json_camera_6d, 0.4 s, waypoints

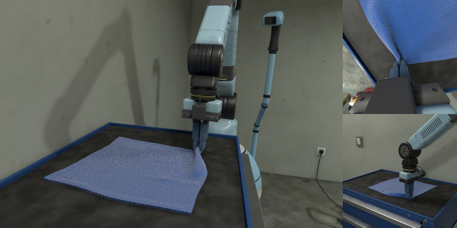R 75 82 692, -5 98 21, -94 -12 32, 7. Camera 1216, 5 -97 -22
{"arm": {"position": [0.075, 0.082, 0.692], "rotation": [-0.334, 0.185, -0.924, -0.941, -0.120, 0.316], "gripper": 0.007}}

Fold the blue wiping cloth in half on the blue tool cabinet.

{"arm": {"position": [0.026, 0.021, 0.697], "rotation": [-0.335, 0.185, -0.924, -0.941, -0.120, 0.317], "gripper": 0.005}}
